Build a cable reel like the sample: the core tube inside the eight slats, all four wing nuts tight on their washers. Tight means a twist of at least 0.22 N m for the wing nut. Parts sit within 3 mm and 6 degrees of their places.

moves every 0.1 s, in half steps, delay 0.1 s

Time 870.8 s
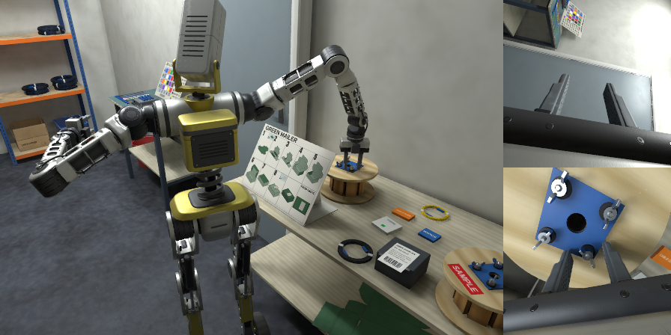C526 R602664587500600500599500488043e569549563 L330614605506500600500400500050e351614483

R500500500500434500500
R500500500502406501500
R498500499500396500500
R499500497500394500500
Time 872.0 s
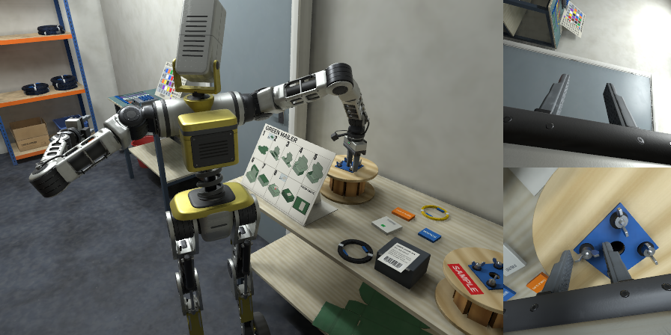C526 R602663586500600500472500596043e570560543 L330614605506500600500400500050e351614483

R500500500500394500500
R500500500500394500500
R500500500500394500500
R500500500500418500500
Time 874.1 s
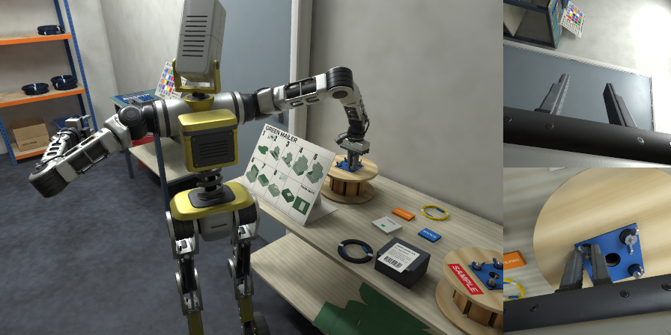C526 R602663586500600500447500585013e570562541 L330614605506500600500400500050e351614483

R500500500500606500500
R500500500500606500500
R500500500499606502500
R500500500499606502500e501482527
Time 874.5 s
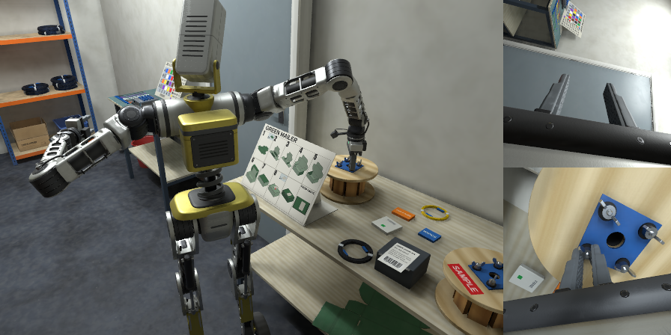C526 R602663586500600500523500597013e570557547 L330614605506500600500400500050e351614483

R499500502500606500500e500482529
R499500502500606500500
R499500502500606500500
R500500500500606500500
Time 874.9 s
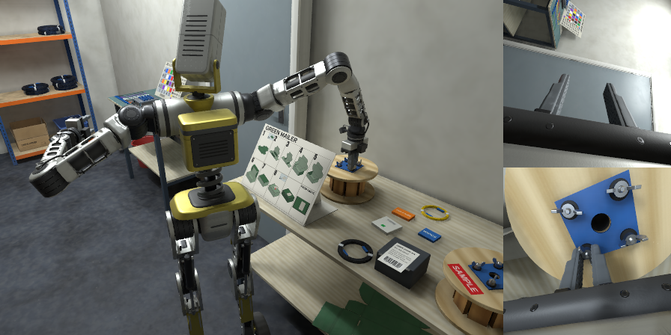C526 R602663586500600501585500553013e570553553 L330614605506500600500400500050e351614483

R502500501500606500500
R502500501500584500500
R502500501498542499500
hold
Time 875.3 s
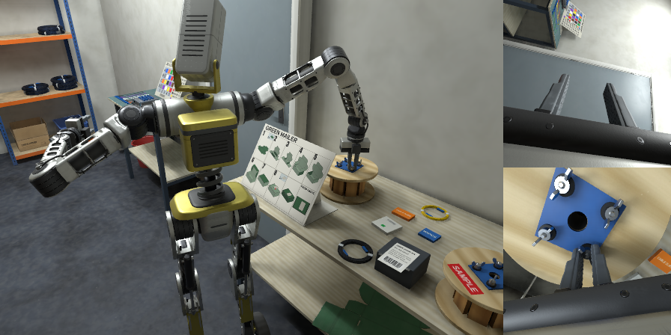C526 R602663586500600501599500489013e569549560 L330614605506500600500400500050e351614483

R502500501500500500500
hold
hold
R502500501500498500530
hold
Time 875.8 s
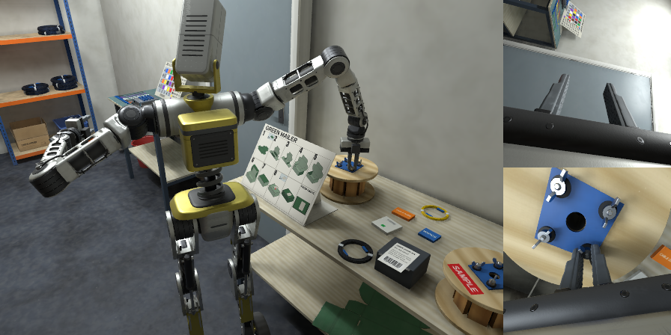C526 R602663586500600500599500487013e569549561 L330614605506500600500400500050e351614483

R500500500
hold
R498500499500476500500
R498500499500436500500
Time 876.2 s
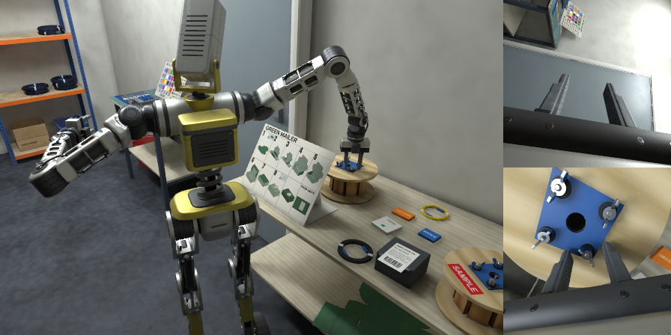C526 R602663587500600500600500490043e569549561 L330614605506500600500400500050e351614483

R500500500500406500500
R500500500500396500500
R500500500500394500500
R500500500500394500500
